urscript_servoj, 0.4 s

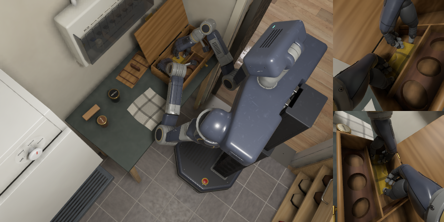R joints -3 17 15 104 28 -99 -50, 460 -166 904, 1 2 -100, 67 74 2, 17, tips 15 31 125, 21 63 126, 4 62 125, -13 63 122, -27 64 109. L joints 11 34 -63 96 13 -77 30, 460 -51 884, 0 0 -100, -88 47 0, 16, tips 15 -32 124, 21 -62 125, 4 -62 125, -13 -63 121, -27 -65 109. Torso joints 610. Base. Camera 65 541 2120, 20 -30 -93, -79 -61 3
servoj([-0.0472, 0.3028, 0.2592, 1.8123, 0.4956, -1.7209, -0.8767]) # right
rq_move(211) # right
set_thumb([0.015, 0.031, 0.125]) # right
set_index([0.021, 0.063, 0.126]) # right
set_middle([0.004, 0.062, 0.125]) # right
set_ring([-0.013, 0.063, 0.122]) # right
set_little([-0.027, 0.064, 0.109]) # right
servoj([0.1996, 0.5908, -1.1082, 1.6685, 0.2327, -1.3435, 0.5197]) # left
rq_move(214) # left
set_thumb([0.015, -0.032, 0.124]) # left
set_index([0.021, -0.062, 0.125]) # left
set_middle([0.004, -0.062, 0.125]) # left
set_ring([-0.013, -0.063, 0.121]) # left
set_little([-0.027, -0.065, 0.109]) # left
set_torso([0.610])
set_base([0.000, 0.000, 0.0000])

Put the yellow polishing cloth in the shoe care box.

servoj([-0.0572, 0.2508, 0.2555, 1.7819, 0.4997, -1.6409, -0.9008]) # right
rq_move(210) # right
set_little([-0.028, 0.064, 0.110]) # right
servoj([0.2097, 0.5741, -1.1165, 1.6697, 0.2209, -1.3334, 0.5156]) # left
rq_move(215) # left
set_middle([0.004, -0.061, 0.125]) # left
set_base([0.000, 0.000, 0.0001])
